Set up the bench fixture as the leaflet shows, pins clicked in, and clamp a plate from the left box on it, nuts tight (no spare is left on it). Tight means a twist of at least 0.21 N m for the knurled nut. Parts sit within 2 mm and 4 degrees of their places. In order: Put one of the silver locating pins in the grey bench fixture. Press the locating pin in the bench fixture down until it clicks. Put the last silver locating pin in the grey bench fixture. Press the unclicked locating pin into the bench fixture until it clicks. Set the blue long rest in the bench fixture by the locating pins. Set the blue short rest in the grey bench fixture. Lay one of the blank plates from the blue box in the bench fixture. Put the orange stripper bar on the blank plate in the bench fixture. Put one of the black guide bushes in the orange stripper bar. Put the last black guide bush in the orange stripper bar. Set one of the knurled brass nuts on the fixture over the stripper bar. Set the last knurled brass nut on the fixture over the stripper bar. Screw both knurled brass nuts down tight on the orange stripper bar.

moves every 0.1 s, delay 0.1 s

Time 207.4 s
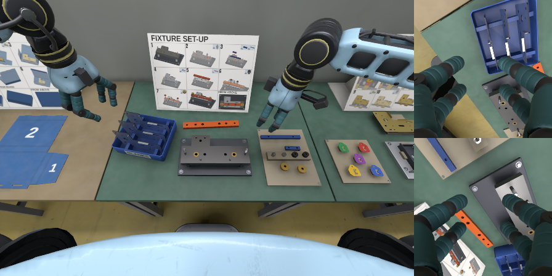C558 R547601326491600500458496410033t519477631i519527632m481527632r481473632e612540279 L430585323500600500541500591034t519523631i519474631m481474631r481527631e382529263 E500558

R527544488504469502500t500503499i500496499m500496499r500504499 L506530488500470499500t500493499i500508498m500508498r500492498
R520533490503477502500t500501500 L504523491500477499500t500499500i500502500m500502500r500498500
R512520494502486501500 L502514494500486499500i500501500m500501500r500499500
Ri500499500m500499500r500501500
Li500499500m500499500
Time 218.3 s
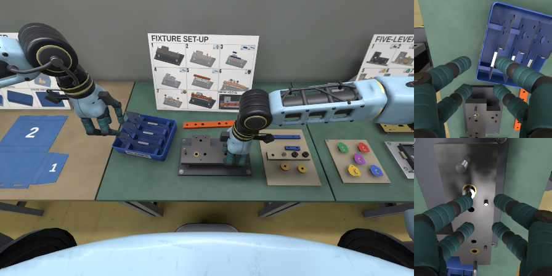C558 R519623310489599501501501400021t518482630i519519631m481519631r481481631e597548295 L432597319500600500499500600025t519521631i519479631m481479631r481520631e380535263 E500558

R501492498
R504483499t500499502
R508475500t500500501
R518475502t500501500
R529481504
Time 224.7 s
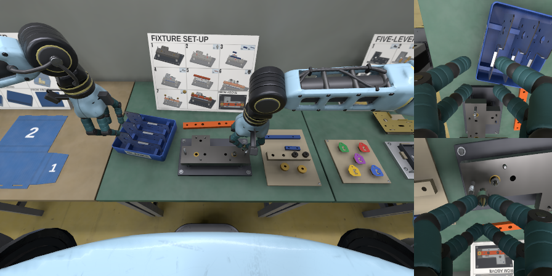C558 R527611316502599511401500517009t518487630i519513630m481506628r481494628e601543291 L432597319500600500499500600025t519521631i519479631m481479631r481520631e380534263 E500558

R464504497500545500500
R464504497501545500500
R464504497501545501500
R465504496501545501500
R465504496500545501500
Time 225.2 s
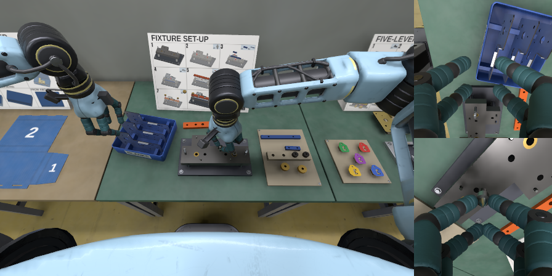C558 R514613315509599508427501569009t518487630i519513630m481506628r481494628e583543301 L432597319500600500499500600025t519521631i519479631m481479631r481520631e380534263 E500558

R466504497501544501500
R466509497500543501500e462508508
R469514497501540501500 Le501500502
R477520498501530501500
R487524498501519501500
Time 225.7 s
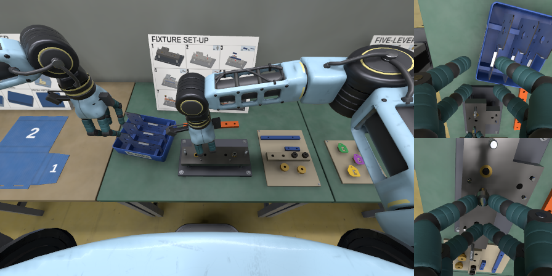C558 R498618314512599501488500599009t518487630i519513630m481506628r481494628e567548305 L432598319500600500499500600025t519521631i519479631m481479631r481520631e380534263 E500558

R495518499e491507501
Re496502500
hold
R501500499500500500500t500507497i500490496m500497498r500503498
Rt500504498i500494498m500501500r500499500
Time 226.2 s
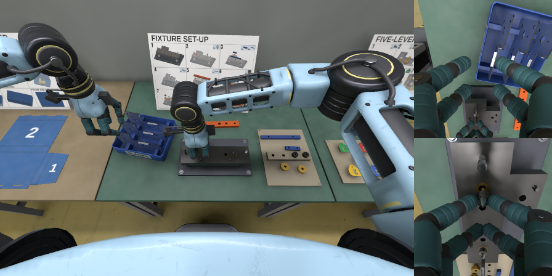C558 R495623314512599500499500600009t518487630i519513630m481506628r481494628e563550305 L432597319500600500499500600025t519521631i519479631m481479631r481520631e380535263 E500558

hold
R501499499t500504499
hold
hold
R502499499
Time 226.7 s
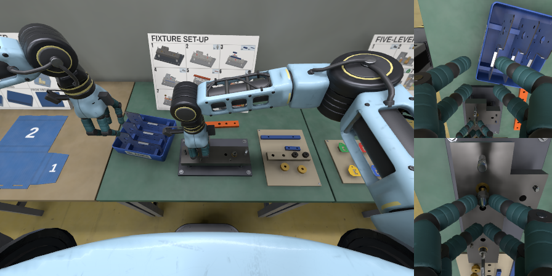C558 R495623314512599500499500600010t518487631i519514631m481507628r481493628e563550305 L432597319500600500499500600025t519521631i519479631m481479631r481520631e380535263 E500558

hold
R502499499
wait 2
R501500499
R501502499
R501504499
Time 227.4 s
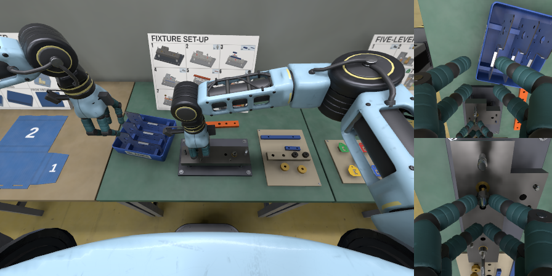C558 R496623314512599500499500600010t518487631i519514631m481507628r481493628e563550305 L432597319500600500499500600025t519521631i519479631m481479631r481520631e380535263 E500558

R501505499
R500506499
R500507498
R500507498
R501507499
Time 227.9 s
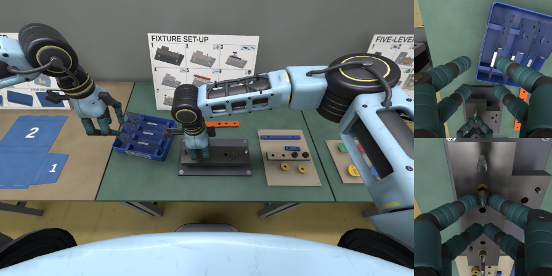C558 R495625314512599500499500600010t518487631i519514631m481507628r481493628e563552305 L432597319500600500499500600025t519521631i519479631m481479631r481520631e380535263 E500558

R501505499
hold
hold
hold
Rt500503499i500495499
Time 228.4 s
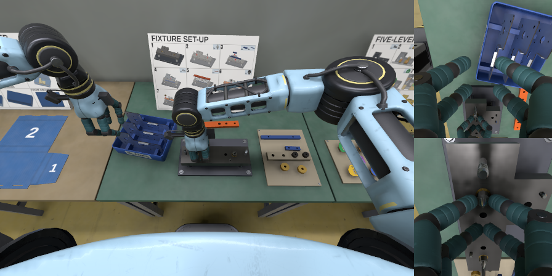C558 R495627314512599500499500600010t518487631i519514631m481507628r481493628e562553305 L432597319500600500499500600025t519521631i519479631m481479631r481520631e380535263 E500558

Rt500501500i500498500
Rt500499500i500501500m500501500r500499500
Rt500497500i500503499m500504500r500496500
Rt500496499i500504499m500505500r500495500
Rt500496500
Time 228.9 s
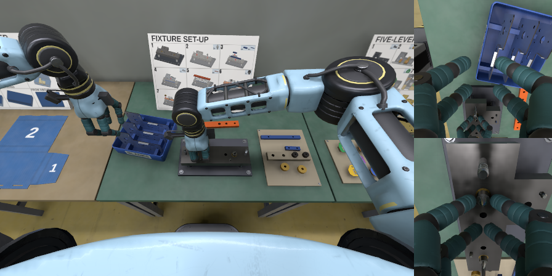C558 R495627314512599500499500600014t518485631i519515631m481508628r481492628e562553305 L432597319500600500499500600025t519521631i519479631m481479631r481520631e380535263 E500558

Ri500502500m500506501r500494501
Rm500506502r500494502
hold
Rm500504502r500496502
R501499499
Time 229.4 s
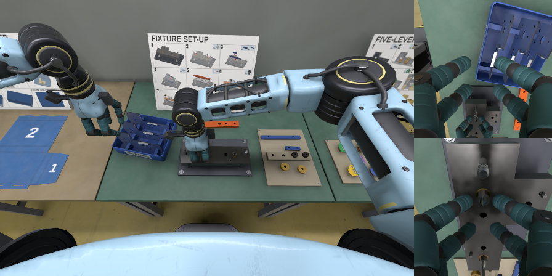C558 R495627314512599500499500600020t518481631i519518631m481517630r481483630e562553305 L432597319500600500499500600025t519521631i519479631m481479631r481520631e380535263 E500558

R501493499
R501487500
R501482503m500501500r500499500
R501482506
R501487510
R501493513
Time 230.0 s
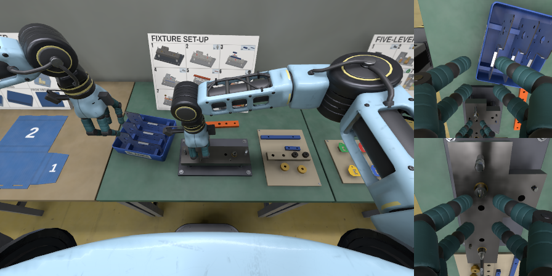C558 R495622315512599500499500600020t518481631i519518631m481519631r481481631e563551305 L432597319500600500499500600025t519521631i519479631m481479631r481520631e380535263 E500558

R500501511
R500507506
R501511501
R501511499
R501509499
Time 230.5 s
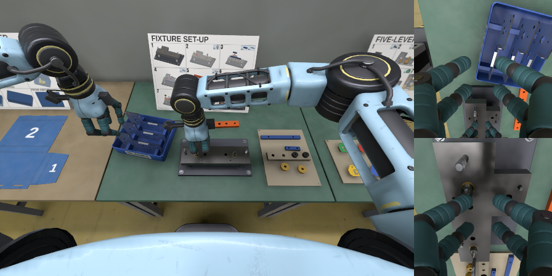C558 R495623319512599500499500600020t518482631i519518631m481519631r481481631e562551305 L432597319500600500499500600025t519521631i519479631m481479631r481520631e380535263 E500558

Rt500498501
hold
Rt501497502
R502506500t501496503
hold
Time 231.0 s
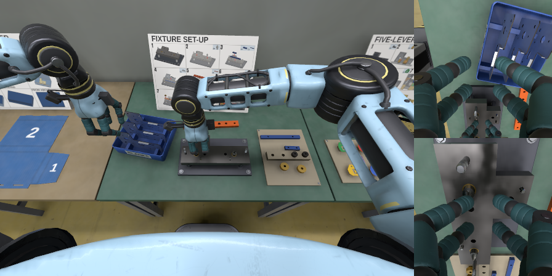C558 R495623319511599499499501600019t518483630i519518631m481519631r481481631e562552306 L432597319500600500499500600025t519521631i519479631m481479631r481520631e380535264 E500558

Rt501496503
R501503500t501493503i500502501m500502500r500498500
R501497500
R503488500t501492502i500502500
R506479500e505486500 Le500500500
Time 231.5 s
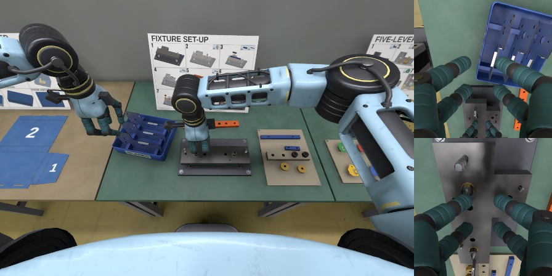C558 R495623319511599499499501600021t519481631i519519631m481520631r481480631e563552306 L432597319500600500499500600025t519521631i519479631m481479631r481520631e380535263 E500558

R513474501501500500500t500500499
R523477504t499503499
R536487507500500501500t499504499
R548498512500501502500
R557508514500501502500
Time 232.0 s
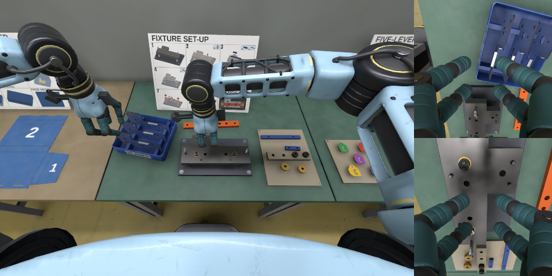C558 R503614321510599500499500600025t519479632i519520631m481521631r481479631e570547305 L432597319501600500499500600025t519521631i519479631m481479631r481520631e380535263 E500558

R562512515500500502500e553503483
R564513515500500502500e550501480
R565513516500500502500
R565513516500500502500
R565513516500500503500
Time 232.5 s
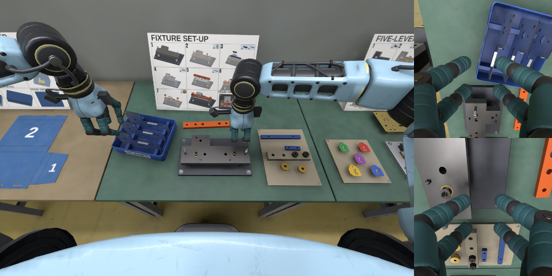C558 R529619328506600500499500600025t518479631i519520631m481521631r481479631e591547298 L432597319501600500499500600025t519521631i519479631m481479631r481520631e380535263 E500558

R565514516
R565514516500500502500
R565513516500500502500e528504474
R565513515500500502500e524502476
R561514515500501502500
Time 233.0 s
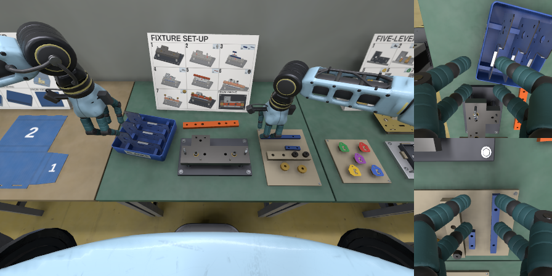C558 R555625335502600500499500600025t518479631i519520631m481521631r481479631e607550286 L432597319501600500499500600025t519521631i519479631m481479631r481520631e380535263 E500558

R554515513
R542517510501500501500
R527520506501500501500
R515518503
R506512501
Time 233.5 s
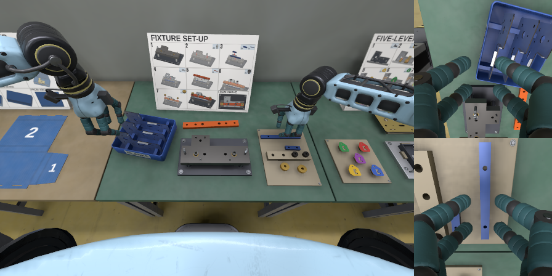C558 R574632340499600500500500600025t518479631i519520631m481521631r481479631e613552279 L432597319500600500499500600025t519521631i519479631m481479631r481520631e380535263 E500558

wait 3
R500499499
hold
hold
R499499499
hold
hold
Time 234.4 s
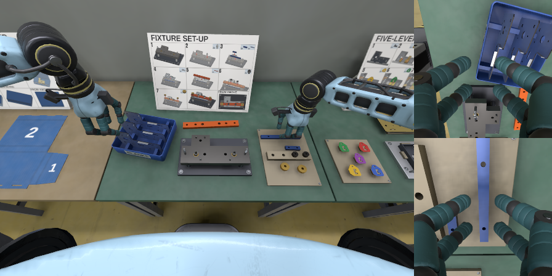C558 R575634340500600500500500600025t518479631i519520631m481521631r481479631e613553279 L432597319500600500499500600025t519521631i519479631m481479631r481520631e380535263 E500558

hold
R500510500
R499519500
R499525500
R499524499
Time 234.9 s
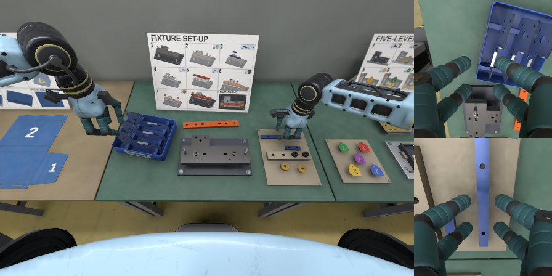C558 R575638341500600500500500600025t518479631i519520631m481521631r481479631e613554280 L432597319500600500499500600025t519521631i519479631m481479631r481520631e380535263 E500558

R500516499
hold
hold
hold
Rt500506500i500496500m500495500r500505500
hold
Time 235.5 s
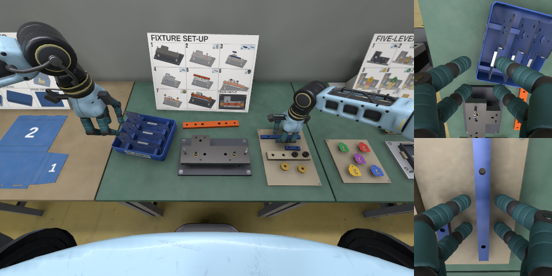C558 R574643341500600500500500600025t518479631i519520631m481521631r481479631e611557281 L432597319500600500499500600025t519521631i519479631m481479631r481520631e380535263 E500558

Rt500506500i500496500m500495500r500505500
Rt500505500i500496500m500495500r500505500
Ri500496500m500495500r500505500
Rt500501499i500496500
Rt500505498i500495498m500494498r500506498
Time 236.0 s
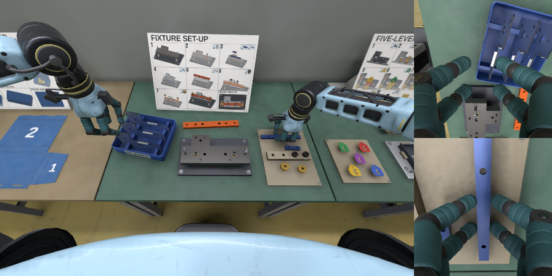C558 R574643341500600500500500600012t518486632i519515631m481515632r481486631e612557281 L432597319500600500499500600025t519521631i519479631m481479631r481520631e380535263 E500558

Rt500512495i500486494m500484493r500515493
R500499499t500516493i500479490m500478489r500522489
R499490498i500481491r500520490
R497479497t500513494m500480490r500519491
R487470493r500518491e502488499
R476466488e501487500
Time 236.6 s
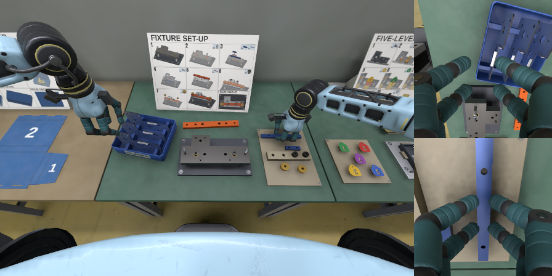C558 R574641340500600500500500600009t518488631i519514631m481513631r481488631e612556280 L432597319500600500499500600025t519521631i519479631m481479631r481520631e380535263 E500558

R461464481e497486505
R452464477e495488507
R445463474e492487511
R444463473
R445464473i500480490r500519490
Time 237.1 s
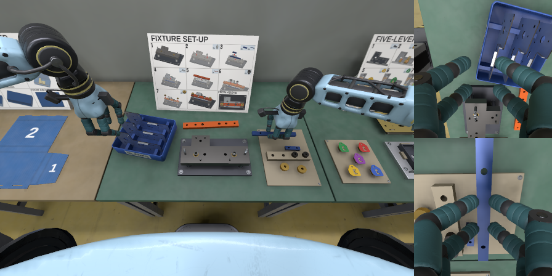C558 R559627333500600501500499600009t518488631i519514631m481513631r481488631e612551281 L432597319500600500499500600025t519521631i519479631m481479631r481520631e380535263 E500558

R447468473499500500500
R446477473
R444487472t500513494m500479489e470494526
R440494471e465495528
R438497470
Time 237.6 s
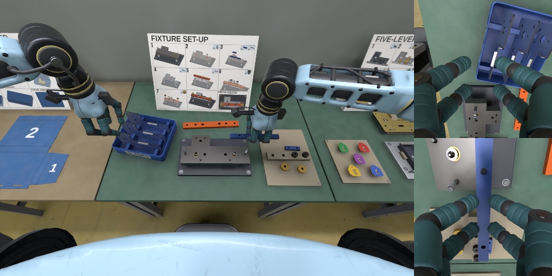C558 R536616323500600500500500600009t518488631i519514630m481513631r481488630e604547289 L432597319500600500499500600025t519521631i519479631m481479631r481520631e380535263 E500558

R439498470t500514494i500479490m500479489r500520490
R443500471
R453509476
R465518482
R480526489
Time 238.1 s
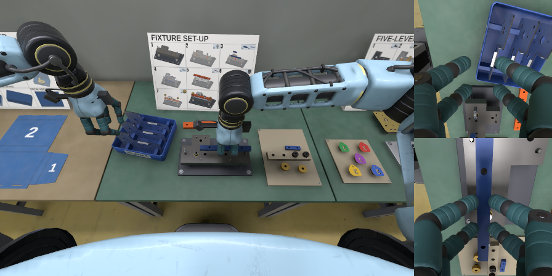C558 R512615311501600500500500600009t518488631i519514630m481513631r481488630e587546300 L432597319500600500499500600025t519521631i519479631m481479631r481520631e380535263 E500558

R491527494
R498519497
R501510499
hold
hold
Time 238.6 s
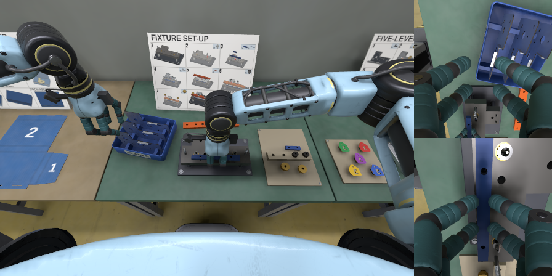C558 R507624308500600500500500600009t518488631i519514630m481513631r481488630e581551302 L432597319500600500499500600025t519521631i519479631m481479631r481520631e380535263 E500558

hold
hold
hold
hold
R502499499
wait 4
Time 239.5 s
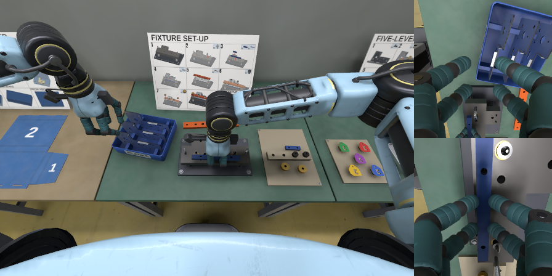C558 R507624308500600500500500600009t518488631i519514630m481513631r481488630e581552302 L432597319500600500499500600025t519521631i519479631m481479631r481520631e380535263 E500558

R500500499500499500500
R500501499501498501500
R501503499e499499500
R501504499
R501504498
R501505498
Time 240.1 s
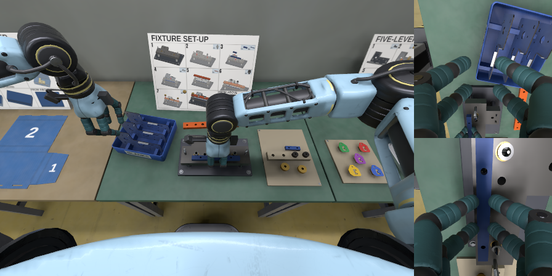C558 R507626308499600501498499600009t518488631i519514630m481513631r481488630e581552302 L432597319500600500499500600025t519521631i519479631m481479631r481520631e380535263 E500558

R501505499
R501504499
R501503499
hold
hold
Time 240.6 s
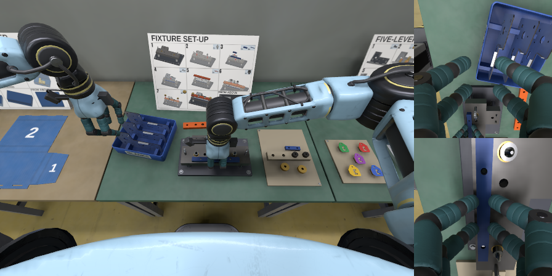C558 R507628308499600501498499600009t518488631i519514630m481513631r481488630e581553302 L432597319500600500499500600025t519521631i519479631m481479631r481520631e380535263 E500558

Rt500510496i500484492m500484492r500515493 L500498500
Rt500503499i500494498m500494498r500505498 L499497501500501500500
Rt500499500i500501500m500501500r500499500 L498497502500502500500
Rt500497500i500503500m500503500r500497500 L498498502
Rt500495500i500505500m500505500r500495500 L498500503500502501500
R501499499t500482500i500517500m500517500r500482500 L498502503501502501500
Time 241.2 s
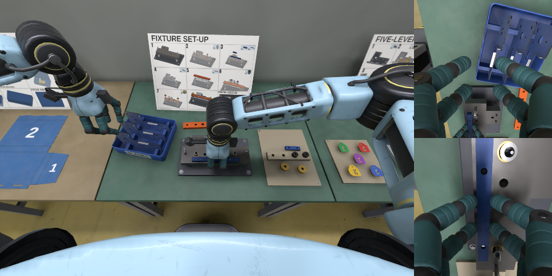C558 R507628308499600501498499600013t518486631i519516631m481515631r481486631e581553302 L431597319501600500501500600025t519521631i519479631m481479631r481520631e380535263 E500558

R504490500500498500500t500474500i500525500m500531499r500474500 L498504503501503500500
R508480502500495500500t500479500i500520500m500533498r500479500 L498506503
R520473505500489500500m500516499 L498507504501503500500
R532472508500482500500m500502500 L497508504
R543476512500477500500m500495501 L497509505501503501500
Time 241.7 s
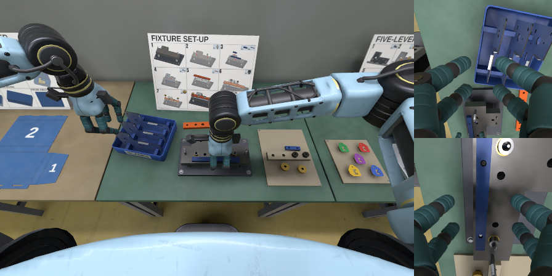C558 R509623309499600501493499600061t518461631i519539631m481545630r481462631e584551301 L430599321501600501504499600025t519521631i519479631m481479631r481520631e380535263 E500558

R549480514500473499500e539486478 L496510505501504500500
R554487516500470499500 L496512506501504500500
R559493517500467499500 L494513507501505500500
R561499518500466499500 L494513507501505500500
R563505517500466499500 L495513507501505500500
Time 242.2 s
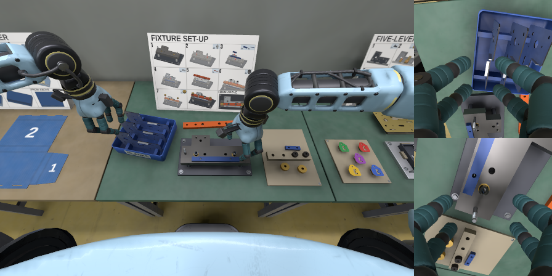C558 R527616315499600501460499592064t518460631i519540631m481541631r481460631e601546291 L428602324500600501509499600025t519521631i519479631m481479631r481520631e380536264 E500558

R563511517500466498500 L495512507501504500500
R563516517500466498500e526504471 L495512506501504500500e502507506
R562519518500465498500e521504473 L495511506501503501500e500508504
R562520518500465499500e518504476 L495510505501503501500e501505504
R562521518500465499500 L496509504501503500500e501503503
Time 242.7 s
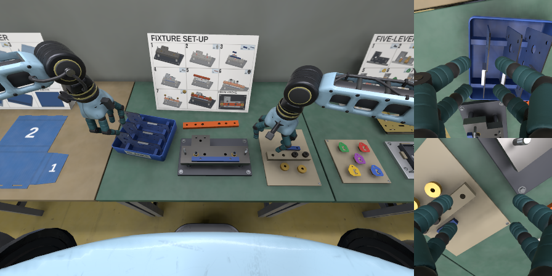C558 R554620323499600500418499558064t518460631i519540631m481541631r481460631e614548278 L426609327501600502516498599025t519521631i519479631m481479631r481520631e380539266 E500558

R561521517500466499500 L496508504501503500500e501502503
R556521516500469499500 L497506503
R549521514500473499500 L498505502500502500500
R535522509501481499500 L498504501
R522522506501488499500 L499504501500501500500
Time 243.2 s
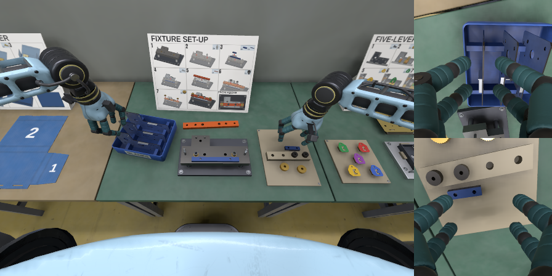C558 R578629331499600499401499514064t518460631i519540631m481541631r481460631e619550270 L424612329500600503519497598025t519521631i519479631m481479631r481520631e380540267 E500558

R511516502
hold
hold
hold
hold
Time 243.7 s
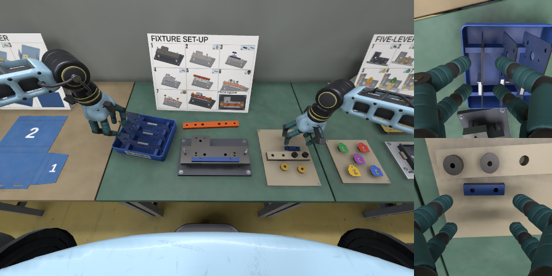C558 R584635333500600500400500504064t518460631i519540631m481541631r481460631e619552270 L424614330500600503520497598025t519521631i519479631m481479631r481520631e381541267 E500558

hold
hold
R499500499
hold
hold
R499499499
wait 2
R500509499
R499519499
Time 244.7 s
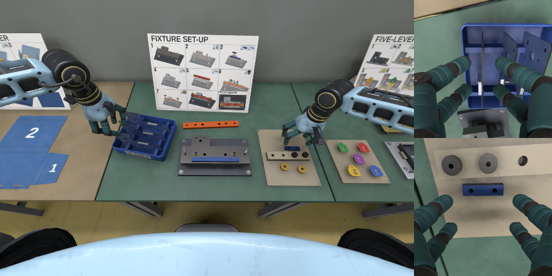C558 R584635333500600500400500504064t518460631i519540631m481541631r481460631e619552270 L424614330500600503520497598025t519521631i519479631m481479631r481520631e381540267 E500558

R499525499
R500523500
R500516499
hold
hold
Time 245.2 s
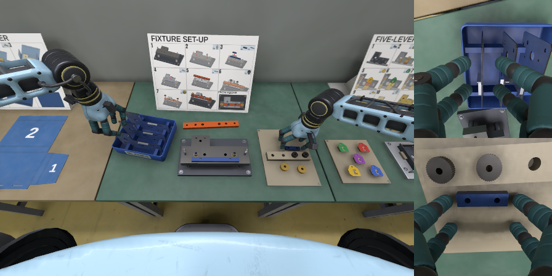C558 R583644333500600500400500504064t518460631i519540631m481541631r481460631e618555273 L424614330500600503520497598025t519521631i519479631m481479631r481520631e381540267 E500558

hold
Rt500506500i500495500m500494500r500505500 L499509499
Rt500510500m500489500 L499519500
Rt500505500i500495500m500495500r500505500 L499525500
Rt500505500i500495500m500495500r500505500 L500524499
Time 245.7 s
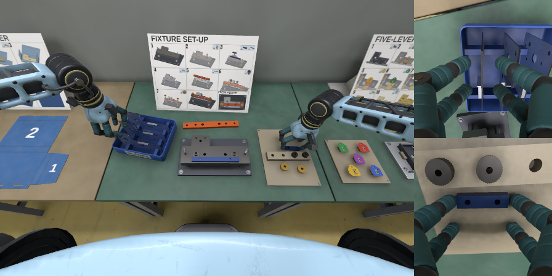C558 R583644333500600500400500504057t518464631i519537631m481536631r481463631e618555273 L424616330500600503520497598025t519521631i519479631m481479631r481520631e381541268 E500558

Rt501500500i500499500m500497500r500505500 L500516499
R500498499m500499500r500501500
R499490499t500505499i500493499m500494499r500506499
R497480499t499509498i500486498m500488498r500511498
R489474500t499512498i500482497m500484497r500516497
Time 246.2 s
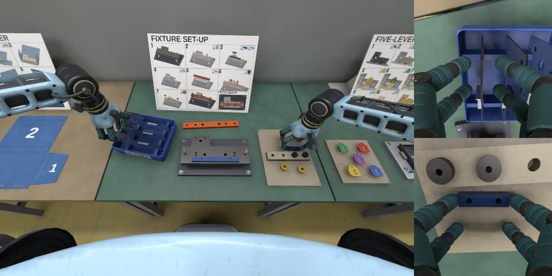C558 R583642332500600500400500504050t519468631i519534631m481530631r481469631e618555272 L423623330500600503520497598025t519521631i519479631m481479631r481520631e381543269 E500558

R477473500500499500500t500511498i500484497m500486497r500514497
R461477501t500496502i500505502m500507502r500494502e490492517
R457483501t500493502
R469491500
hold
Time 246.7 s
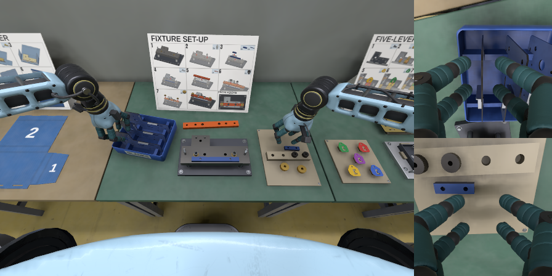C558 R571633333500600500400500503039t518472631i519527631m481526631r481473631e616552275 L424622330500600503520497598025t519521631i519479631m481479631r481520631e381543269 E500558

R496498499i500502500
hold
R501499499t500498500i500502500m500503500r500498500
R503494499t500489500i500510500m500511500r500489500
R507485499i500510500
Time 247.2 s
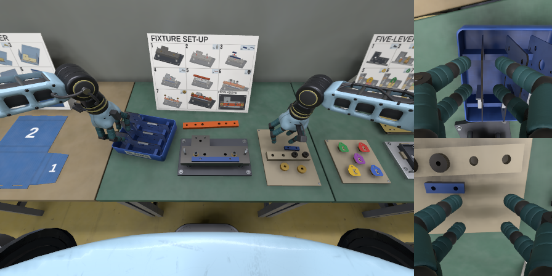C558 R569632333500600500400500503045t518469631i519531631m481530631r481470631e615551277 L423622330500600503520497598025t519521631i519479631m481479631r481520631e381543269 E500558

R516481498500501500500
R525483497
R531496497
R531509498500501500500
R525520498
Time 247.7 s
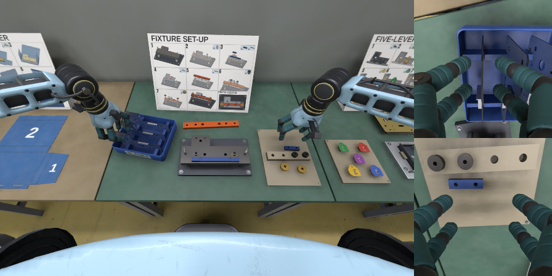C558 R576627333500600500400500504064t518460631i519540631m481540631r481460631e618550272 L424622330501600503520497598025t519521631i519479631m481479631r481520631e381543269 E500558

R517524498
R509519498
R504511499
hold
hold
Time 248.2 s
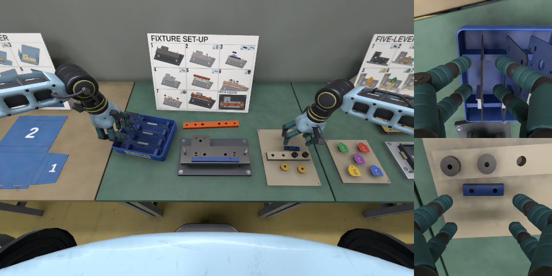C558 R583635332500600500400500505064t518460631i519540631m481540631r481460631e619553270 L423622330500600503520497598025t519521631i519479631m481479631r481520631e381543269 E500558

hold
R499509499
R499518499
R499524499
R499523499
R499516499
